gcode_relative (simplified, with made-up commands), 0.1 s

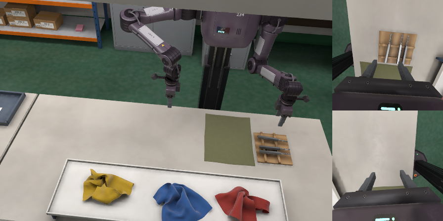R 379 -268 1003, 0 0 -100, -100 0 0, 70. L 428 291 984, 0 0 -100, 100 0 0, 60. Base. Camera 1540 -220 2130, -69 -4 -72, -9 100 3

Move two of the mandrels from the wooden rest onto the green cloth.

T2 G91 G1 X0.0 Y0.0 Z0.0 A0.0 B0.0 C0.0 S60.3
M100 (base) 3.7 14.7 0.0
